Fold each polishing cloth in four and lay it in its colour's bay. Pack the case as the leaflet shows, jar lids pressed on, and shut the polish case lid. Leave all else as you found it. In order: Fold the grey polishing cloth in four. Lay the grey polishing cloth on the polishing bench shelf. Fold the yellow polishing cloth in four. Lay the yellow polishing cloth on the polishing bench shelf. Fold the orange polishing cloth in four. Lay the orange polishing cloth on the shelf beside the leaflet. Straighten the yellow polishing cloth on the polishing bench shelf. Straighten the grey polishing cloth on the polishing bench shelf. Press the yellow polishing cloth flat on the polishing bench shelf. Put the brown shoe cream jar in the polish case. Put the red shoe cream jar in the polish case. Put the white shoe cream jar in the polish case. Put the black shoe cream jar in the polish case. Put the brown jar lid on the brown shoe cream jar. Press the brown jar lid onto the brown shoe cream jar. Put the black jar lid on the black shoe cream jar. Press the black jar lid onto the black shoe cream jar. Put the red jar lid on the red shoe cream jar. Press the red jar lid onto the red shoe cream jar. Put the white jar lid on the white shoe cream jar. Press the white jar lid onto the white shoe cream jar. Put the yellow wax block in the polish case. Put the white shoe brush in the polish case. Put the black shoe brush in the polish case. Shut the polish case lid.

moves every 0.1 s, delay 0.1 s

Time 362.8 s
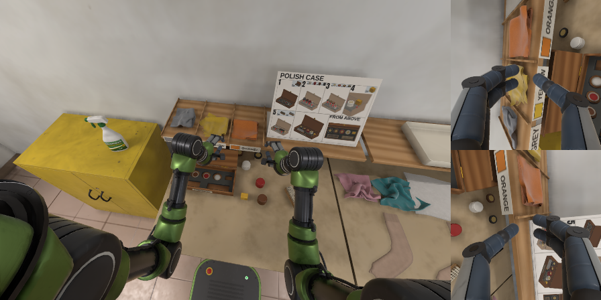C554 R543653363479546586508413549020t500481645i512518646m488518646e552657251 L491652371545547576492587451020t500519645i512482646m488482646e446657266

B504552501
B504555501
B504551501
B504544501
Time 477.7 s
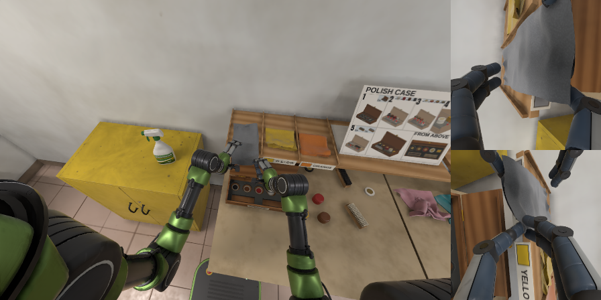C553 R534666358469534589506407537000t500491647i512503648m488504647e556657233 L513666374557534575494592462072t500545645i512456647m488456647e450657263

L500489496
L499489495
L499490494
L499490493
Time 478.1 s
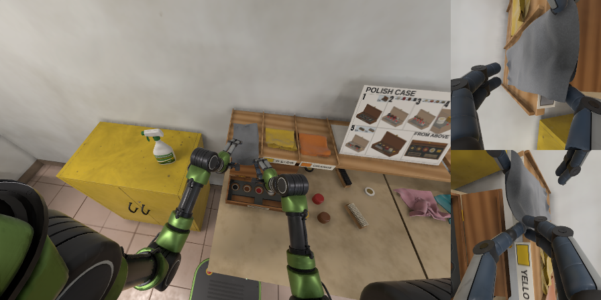C553 R534666358469534589506407537000t500491647i512503648m488504647e556657233 L512663373557534575494592462072t500545645i512456647m488456647e450657263

L499490493
L499491492
L499493493
L500495494
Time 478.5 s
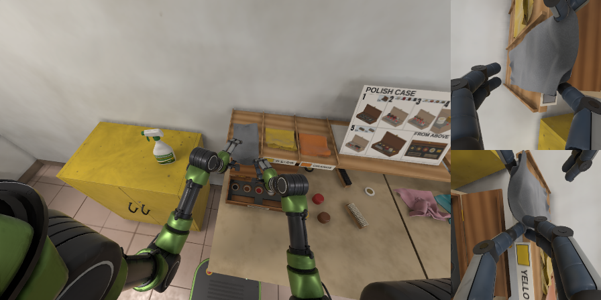C553 R534666358469534589506407537000t500491647i512503648m488504647e556657233 L512660371557535574494592462072t500545645i512456647m488456647e450657262

hold
hold
hold
L499500498t500496500i500504500m500504500
L499502497t500495500i500505500m500505500
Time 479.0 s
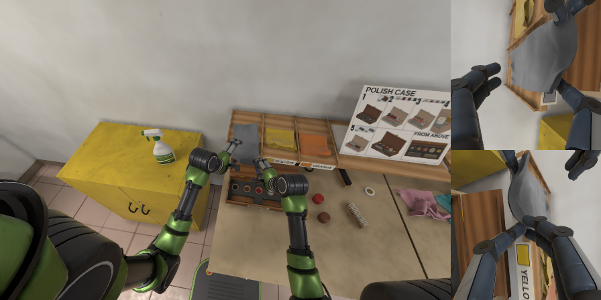C553 R534666358469534589506407537000t500491647i512503648m488504647e556657233 L512659370557534575494592462072t500545645i512456647m488456647e449657262

L499504496t500495500i500505500
L499506496t500495500i500505500m500505500
L498506495t500495500i500505500m500505500
L498506495t500495500i500505500m500505500
